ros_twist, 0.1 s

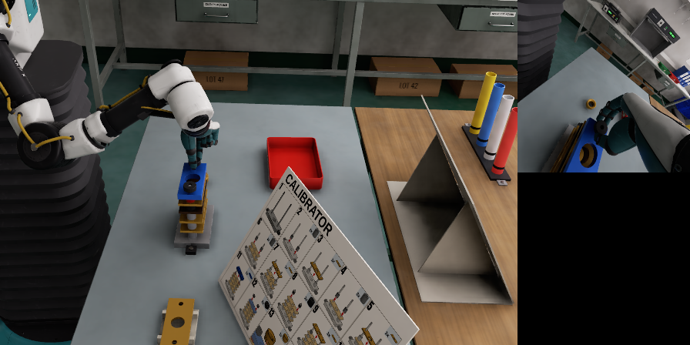R 455 -300 968, 0 0 -100, 12 99 0, 19, tips 15 29 124, 25 62 126, 7 63 125, -10 43 56, -22 42 51. Base. Camera 498 -1347 1683, 8 81 -58, 100 -8 3

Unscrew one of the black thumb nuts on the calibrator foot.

twist: {linear: {x: 0.000, y: 0.000, z: 0.000}, angular: {x: 0.03, y: 0.00, z: -0.35}}
gripper: {position: 0.004}
thumb: {thumb_x: -0.006, thumb_y: -0.070, thumb_z: 0.040}
index: {index_x: 0.004, index_y: 0.039, index_z: 0.020}
middle: {middle_x: -0.003, middle_y: 0.031, middle_z: 0.020}
ring: {ring_x: 0.000, ring_y: 0.000, ring_z: 0.000}
little: {little_x: 0.000, little_y: 0.000, little_z: 0.000}
cmd_vel: {linear: {x: 0.000, y: 0.000}, angular: {z: 0.00}}
